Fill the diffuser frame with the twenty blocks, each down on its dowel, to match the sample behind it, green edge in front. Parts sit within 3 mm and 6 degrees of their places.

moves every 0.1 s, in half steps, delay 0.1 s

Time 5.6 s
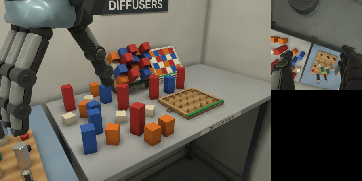C524 R468533330500600500436500423152t500408676i530590678m500590678r470590678e565401330

hold
B504500497
B514500489
B528499479
R497502507 B542499469
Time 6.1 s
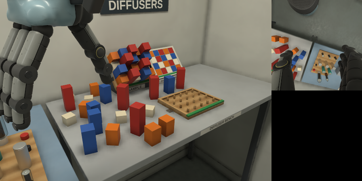C524 R465532338500600501433500425152t500408676i530590678m500590678r470590678e563401336

B552498461
B560498455
R501500504 B564497452
B565497452
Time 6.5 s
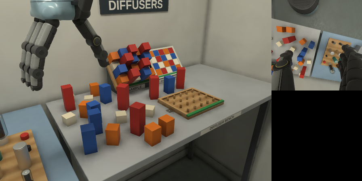C524 R457532376500600500425500434152t500408676i530590678m500590678r470590678e554401362

R502502502 B562497454
B555498460
B544499467
B532499476
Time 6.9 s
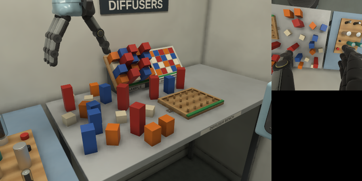C524 R453533413500600500418500443152t500408676i530590678m500590678r470590678e548401387

B518500486
R501496494
hold
hold
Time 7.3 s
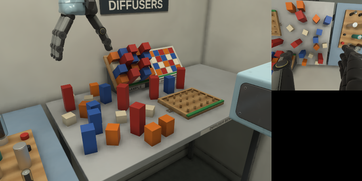C524 R453532419500600500416500445152t500408676i530590678m500590678r470590678e547401392

R500502504
hold
hold
Rt500501500i500498500m500498500r500498500
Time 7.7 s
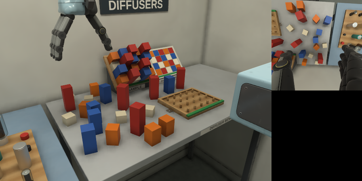C524 R453533420500600500416500445152t500408676i530590678m500590678r470590678e547401392

Rt500492495i500499499m500499499r500499499
Rt500505502i500486505m500486505r500486505
Rt500508503i500486504m500486504r500486504
Rt500510504i500486504m500486504r500486504
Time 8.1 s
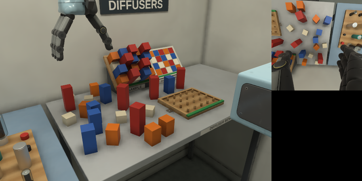C524 R453533420500600500416500445147t500409676i530580681m500580681r470580681e547401392

Rt500507502i500485503m500489502r500485503
Rt500506502i500485503m500490502r500485503
Rt500506502i500485502m500492501r500485502
Rt500506501i500485501m500494500r500485501
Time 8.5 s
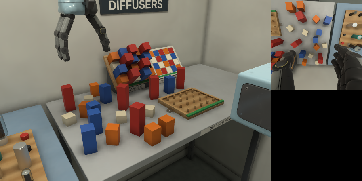C524 R453533420500600500416500445124t500418679i530560685m500566684r470560685e547401392

Rt500506501i500485501m500495500r500485501
Rt500505500i500485500m500495499r500485500
Rt500506501i500485500m500495500r500485500
Rt500507500i500485499m500496499r500485499
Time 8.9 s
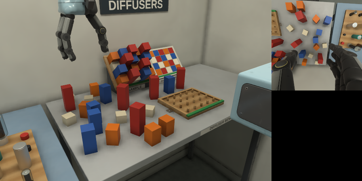C524 R453533420500600500416500445113t500424680i530544685m500560683r470544685e547401392

Rt500508500i500486498m500495499r500486498
Rt500509500i500486498r500486498
Rt500510500i500486497m500495499r500486497
Rt500510500i500486497m500495499r500486497
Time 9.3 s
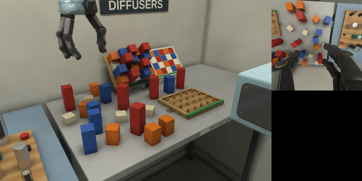C524 R453533420500600500416500445097t500434680i530526683m500555682r470526683e547401392

Rt500510499i500486496m500495499r500486496
Rt500509499i500486496m500496499r500486496
Rt500509498i500487495m500496498r500487495
Rt500509498i500487495m500496499r500487495
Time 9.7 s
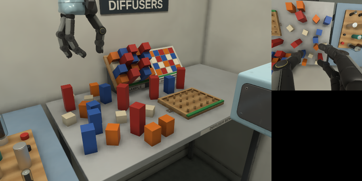C524 R453533420500600500416500445080t500445679i530509678m500549681r470509678e547401392

Rt500509497i500487494m500496498r500487494
Rt500507498i500488494m500496499r500488494
Rt500505498i500488493m500496498r500488493
Ri500488493m500498499r500488493
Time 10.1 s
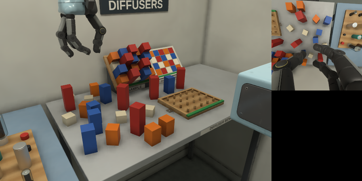C524 R453533420500600500416500445066t500454676i530494671m500544679r470494671e547401392

Ri500489492r500489492
Ri500492493r500492493
Ri500495495r500494495
Ri500496495r500496495
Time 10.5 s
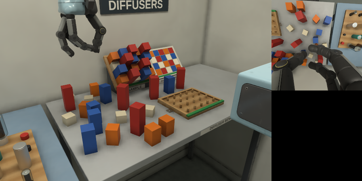C524 R453533420500600500416500445064t500456676i530483662m500543678r470483662e547401392

Ri500497495r500497495
Ri500497496r500498496
Ri500498496r500498496
Ri500498496r500498496
R502502500i500498496r500498496
R510508503500498500500i500498496r500498496
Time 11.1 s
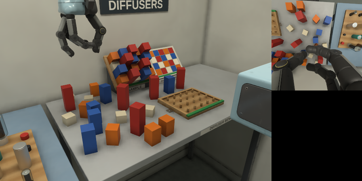C524 R453533420500600500416500445063t500456676i530478654m500543678r470478654e547401392

R522514506500496500500i500498496r500498496
R537520509500492500500i500498496r500499496
R551524512500488500500i500499496r500499496
R567532515500482500500i500499496r500499496
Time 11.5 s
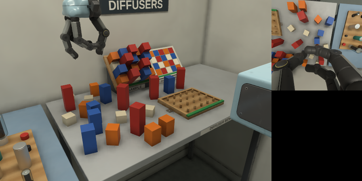C524 R459536421500600500419500442063t500456676i530476650m500543678r470476649e550400394

R579540516500476500500i500499496r500499496
R589548519500470500500i500499496r500499496
R595550521500466500500i500499496r500499496
R596554524500466500500i500499496r500499496
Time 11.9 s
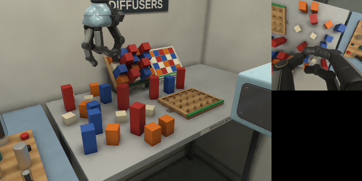C524 R475545425500600500431500428063t500456676i530475644m500543678r470475644e559399398

R598554526500466500500i500499496r500499496
R597556522500466498500i500499496r500499496
R593556517500466498500i500500496r500500496
R585568517500468500500i500500496r500500496
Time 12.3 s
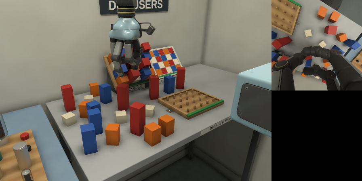C524 R495556430500600500450500413063t500456676i530474639m500543678r470474639e567400404

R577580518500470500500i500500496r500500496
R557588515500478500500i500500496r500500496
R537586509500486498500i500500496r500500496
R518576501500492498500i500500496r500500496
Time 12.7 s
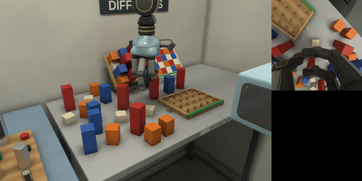C524 R508573433500600500468500405063t500456676i530474634m500543678r470474634e568408413

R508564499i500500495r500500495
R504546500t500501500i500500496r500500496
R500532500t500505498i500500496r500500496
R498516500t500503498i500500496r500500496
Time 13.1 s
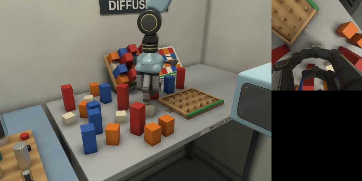C524 R510585433501600500470500405061t500458674i530474628m500543678r470474628e562414417

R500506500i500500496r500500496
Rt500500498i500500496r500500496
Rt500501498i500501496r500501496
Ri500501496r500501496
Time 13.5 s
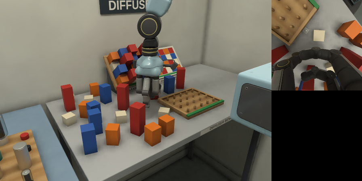C524 R510586433501600500470500405059t500460672i530474624m500543678r470474623e561414417

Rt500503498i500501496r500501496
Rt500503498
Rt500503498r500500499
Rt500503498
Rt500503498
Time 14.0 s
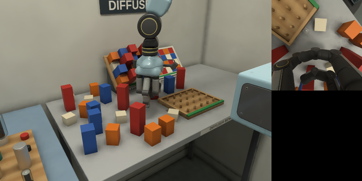C524 R510586433501600500470500405054t500465669i530475619m500543678r470475619e561414417

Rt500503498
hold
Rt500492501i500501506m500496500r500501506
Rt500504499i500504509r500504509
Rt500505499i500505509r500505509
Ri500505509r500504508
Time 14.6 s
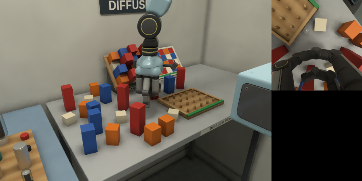C524 R510586433501600500470500405050t500466668i530477625m500540678r470477625e561414417

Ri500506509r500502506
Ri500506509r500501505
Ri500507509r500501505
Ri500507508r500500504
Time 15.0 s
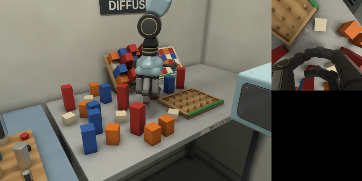C524 R510586433501600500470500405045t500471667i530484636m500539678r470480633e561414417

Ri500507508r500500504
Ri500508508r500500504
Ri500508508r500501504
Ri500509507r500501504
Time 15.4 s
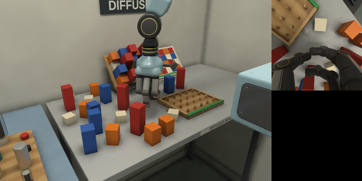C524 R510586433501600500470500405045t500471667i530493647m500539678r470480639e561414417

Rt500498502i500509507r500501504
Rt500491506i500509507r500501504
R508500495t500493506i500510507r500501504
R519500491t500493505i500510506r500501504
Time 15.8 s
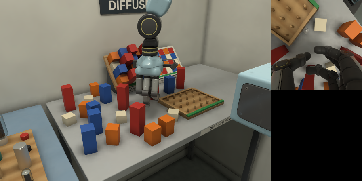C524 R510586433501600500470500405050t500465672i530503656m500539678r470481644e561414417

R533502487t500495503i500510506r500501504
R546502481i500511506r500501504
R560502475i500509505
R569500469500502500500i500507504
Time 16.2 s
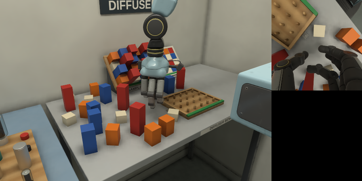C524 R518587430501600500470500405056t500459676i530516663m500539678r470482649e563411415

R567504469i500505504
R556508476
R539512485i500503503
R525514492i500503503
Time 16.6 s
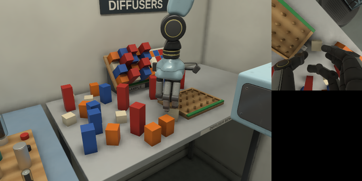C524 R530588424500600500469500405057t500459676i530522668m500539678r470483649e564408412

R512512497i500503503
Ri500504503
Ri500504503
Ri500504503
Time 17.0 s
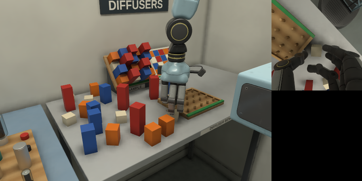C524 R532590424500600500469500405057t500459676i530527672m500539678r470483649e563409412

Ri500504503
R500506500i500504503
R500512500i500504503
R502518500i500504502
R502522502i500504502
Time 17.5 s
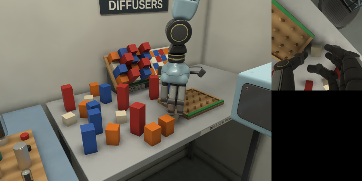C524 R532591423501600500469500405057t500459676i530533677m500539678r470483649e560411413

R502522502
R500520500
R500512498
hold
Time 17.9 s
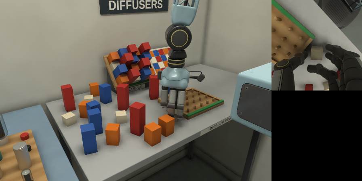C524 R533596424501600500469500405057t500459676i530536678m500539678r470483649e556414414

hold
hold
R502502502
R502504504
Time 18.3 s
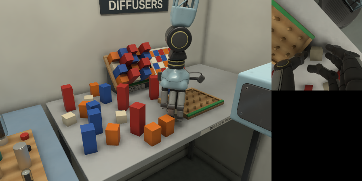C524 R533596424500600500469500405057t500459676i530536678m500539678r470483649e556414414

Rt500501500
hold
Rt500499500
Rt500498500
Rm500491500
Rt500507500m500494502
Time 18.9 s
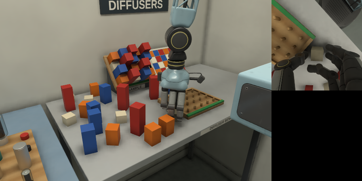C524 R533596424501600500469500405053t500460676i530536678m500537678r470483649e556414414

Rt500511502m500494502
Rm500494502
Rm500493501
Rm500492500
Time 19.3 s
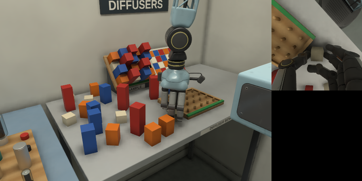C524 R533596424500600500469500405037t500469678i530536678m500529681r470483649e556414414

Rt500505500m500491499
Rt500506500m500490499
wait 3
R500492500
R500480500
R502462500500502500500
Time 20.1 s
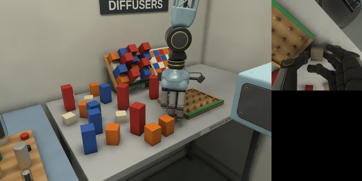C524 R533595424501600500469500405035t500470679i530536678m500529682r470483649e558413414

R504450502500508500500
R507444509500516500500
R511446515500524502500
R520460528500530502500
